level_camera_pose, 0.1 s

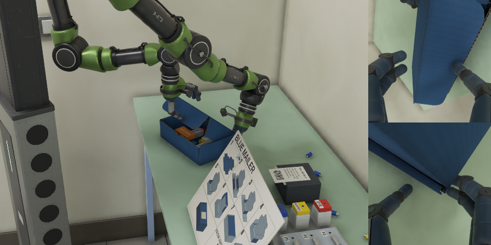R 183 990 1652, -18 93 31, 25 -26 93, 52, tips 0 -35 145, 12 34 147, -12 34 147. L 14 859 1667, 43 81 40, -59 59 -55, 70, tips 0 44 145, 12 -43 147, -12 -43 146. Base. Camera 1043, 0 48 87, 100 0 0
R546747663482593531525474593052t500500500i500500500m500500500 L503715667543581540441559445070t500500500i500500500m500500500 B500500500

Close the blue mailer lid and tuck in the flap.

R545747662480594529524476594052 L505720668540584536438554442033t500477496i500519498m500519498
